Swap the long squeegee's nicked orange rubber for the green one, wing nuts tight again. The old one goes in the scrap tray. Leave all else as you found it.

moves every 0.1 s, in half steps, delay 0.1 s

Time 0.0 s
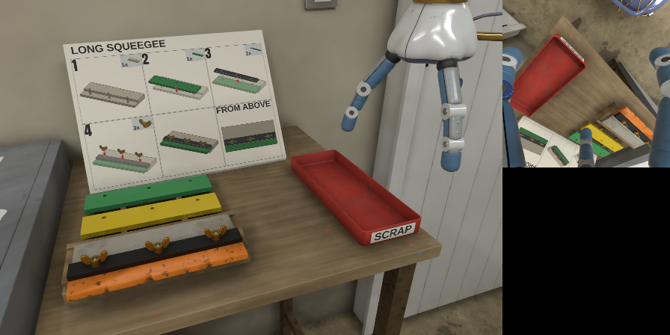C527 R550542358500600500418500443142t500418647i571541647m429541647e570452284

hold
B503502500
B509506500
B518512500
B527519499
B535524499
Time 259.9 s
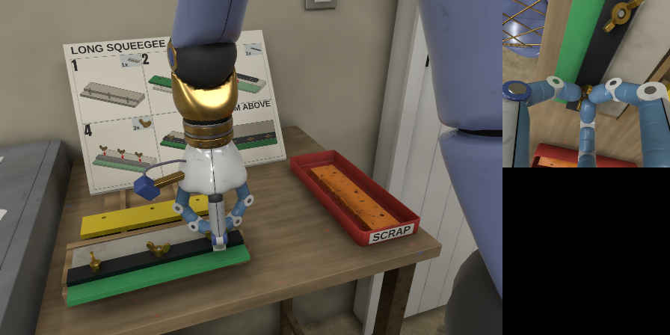C527 R486579354500600499493501600008t500485631i509506631m492507631e512457306

R497504500502610499500t500510494i492492491
R497504500500610500500
R497502500500608500500
R497502500500608500500
R496502498502610499500
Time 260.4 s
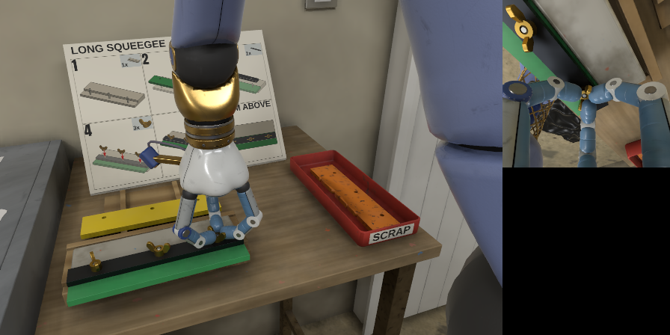C527 R487579354500600499579501562008t500486631i510506630m492507631e508457303

R496502498502610499500m506491494
R496502498500608500500
R497502500500608500500
R497502500499608498500
R496502498499608498500
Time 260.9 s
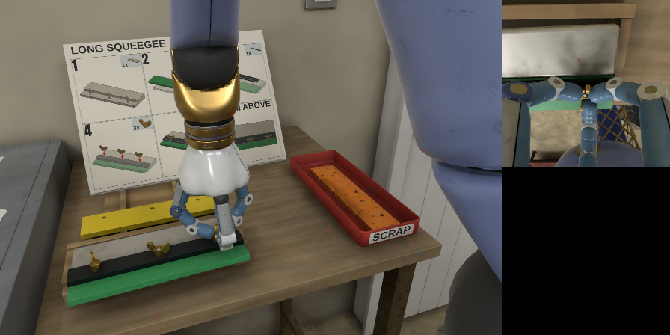C527 R486579353500600500592500460009t500486631i511505631m493509631e501459299

R494502499500610500500
R494502499502600499500i489493491m503488495
R496502501500562497500
R497502500499524498500m500486496
hold
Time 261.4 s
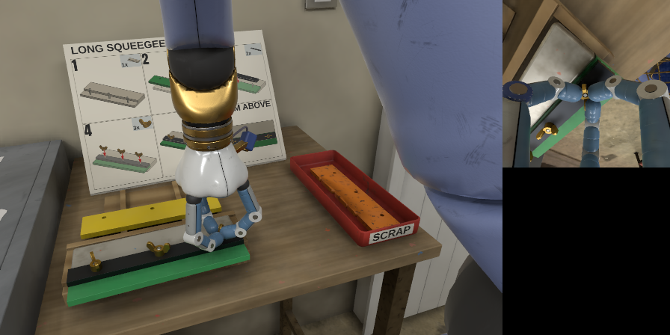C527 R486579353500600501547501412009t500486631i512504631m496511630e497460296

R500500500500500500500i488495490m498485496
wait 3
Rt501509494i488496491m497484496
R498500501499500498500t501508495i489497492m500489496
R498500501499484498500t500503498i495499497m499495499
R498500501499468498500t500499500i501500500m500501500
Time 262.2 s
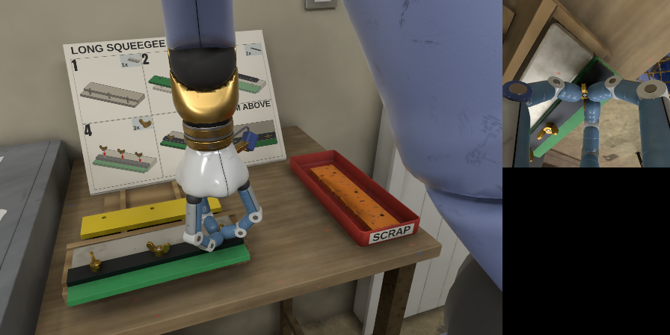C527 R486579353500600501548501412009t500486631i511504630m496510630e497460296

R497500500499472498500m499501500
R497500500499486498500t500497500i503500500m499501500
Rt500497500i503501500m497501500
R500500500500498500500t500495500i505502500m494502500
R500494500500498500500t500490501i509507501m484505501
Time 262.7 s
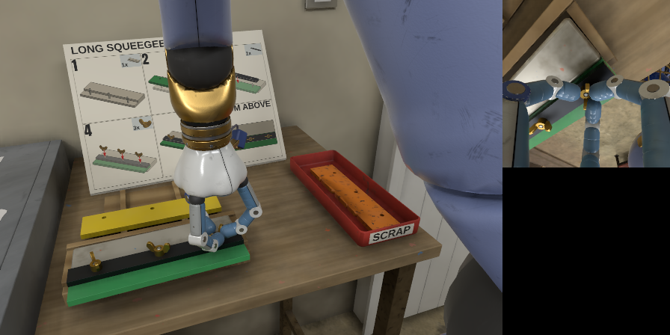C527 R486579353500600500562500421013t500484631i513505631m495512630e497460296

R502486499500494500500t500490501i509507501m479505501
R508472497500478500500t500493501i507506501m479504501
R520458493500460500500t500501500i501502501m493498501
R539442488500444500500t500497500i503503501m497499501
R554432485498436501500t500493503i508505504m497501504
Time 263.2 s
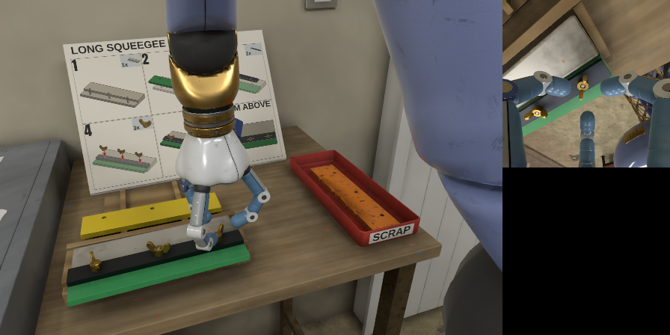C527 R487574352500600501573500432040t500474632i523512632m473516631e503456294

R564426482497434500500t500488508i513508511m491505511
R568422481499434498500t500484514i513508513m489506513
R570422480500434497500t500482511i516509510m485509511
R572424479499436498500t500481506i516509505m484509505
R560438480499446498500t500482502i517510502m483510502
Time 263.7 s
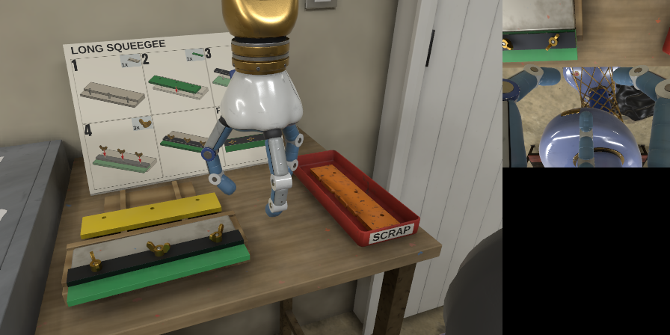C527 R505553347499600501599501489077t500454646i540523646m460523646e536448281

R544454485499460498500t500482500i517510500m483510500
R523476490498476497500t500480500i516510500m484510500
R508490497i512507500m488507500
Ri507504500
hold
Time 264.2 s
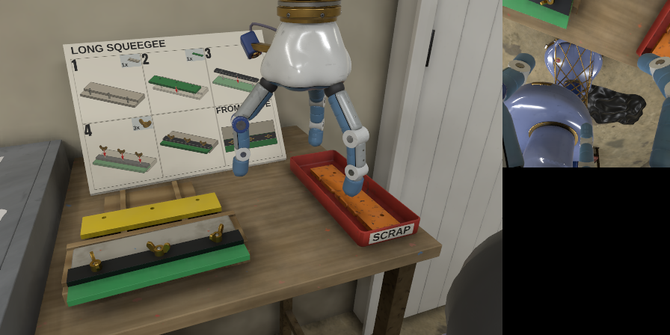C527 R513544344500600500599500515131t500427647i563537647m437537647e544449277

hold
hold
hold
hold
hold
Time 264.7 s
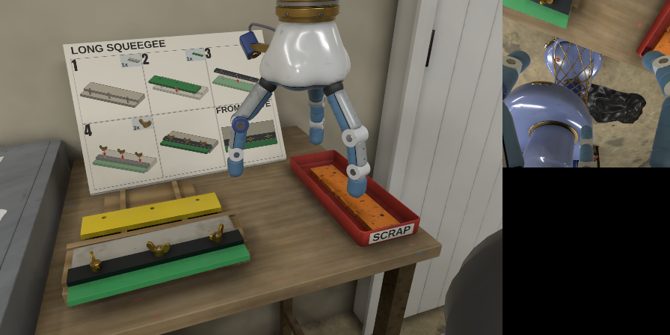C527 R513544344500600500599500515134t500425647i565538647m435538647e544449277

hold
hold
hold
hold
hold
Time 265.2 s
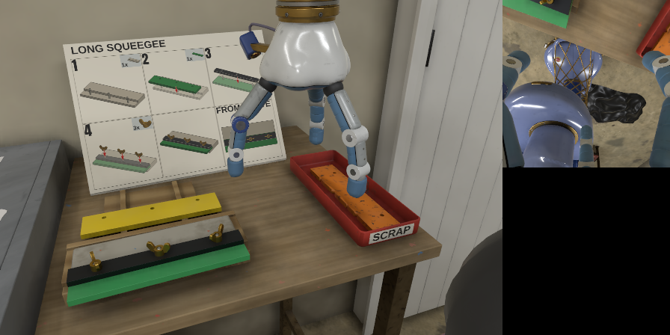C527 R513544344500600500599500515134t500425647i565538647m435538647e544449277

done
